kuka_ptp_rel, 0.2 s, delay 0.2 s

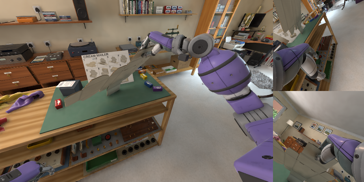R joints 57 55 -7 112 77 -46 -3, 567 -231 1223, 60 41 -69, 59 35 72, 0, tips 15 39 123, 21 50 125, 3 50 126, -13 50 121. L joints -33 111 9 123 50 -8 26, 361 255 875, 0 0 -100, -67 74 0, 38, tips 15 -10 124, 15 -83 125, 6 -44 75, -10 -40 66. Torso joints 469. Base. Head -22 38. Camera 147 -33 1371, 73 -30 -61, -38 -93 0

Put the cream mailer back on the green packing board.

R: PTP_REL {A1 -14.54, A2 -1.39, A3 9.04, A4 4.90, A5 -0.85, A6 5.60, A7 -2.88}
L: PTP_REL {A1 -0.09, A2 0.05, A3 0.07, A4 -0.05, A5 0.01, A6 0.02, A7 0.02}
L: GRIP(37.8)
